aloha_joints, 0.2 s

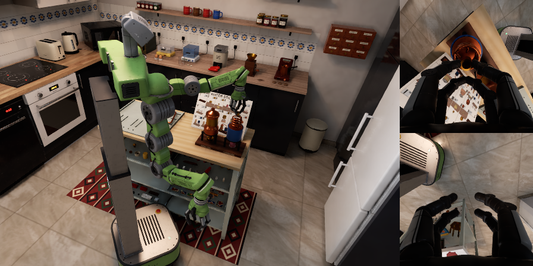R joints 71 -1 -8 125 107 156 104, 151 -499 71, -9 -4 -100, 43 -90 0, 31, tips 18 -24 147, 18 23 146, -18 24 147, -18 -24 146. L joints -15 59 21 28 129 139 146, 670 18 301, 0 -3 -100, -100 -6 0, 14, tips 19 15 146, 18 -16 146, -18 -5 146, -18 4 146. Torso joints 812. Base. Camera -207 -1132 1109, 39 72 -58, 90 -44 6
[-0.261, 1.037, 0.375, 0.494, 2.252, 2.432, 2.542, 0.11, 0.019, 0.015, 0.146, 0.018, -0.016, 0.146, -0.018, -0.005, 0.146, -0.018, 0.004, 0.146, 1.235, -0.013, -0.133, 2.184, 1.864, 2.714, 1.820, 0.25, 0.018, -0.024, 0.147, 0.018, 0.023, 0.146, -0.018, 0.024, 0.147, -0.018, -0.024, 0.146, 0.812, 0.000, 0.000, 0.000]

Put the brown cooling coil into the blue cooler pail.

[-0.261, 1.029, 0.367, 0.504, 2.260, 2.422, 2.550, 0.00, 0.019, -0.014, 0.130, 0.018, 0.026, 0.119, -0.018, 0.033, 0.116, -0.018, -0.034, 0.116, 1.235, -0.013, -0.133, 2.183, 1.865, 2.714, 1.820, 0.24, 0.018, -0.023, 0.147, 0.018, 0.023, 0.146, -0.018, 0.024, 0.147, -0.018, -0.024, 0.146, 0.812, 0.000, 0.000, 0.000]
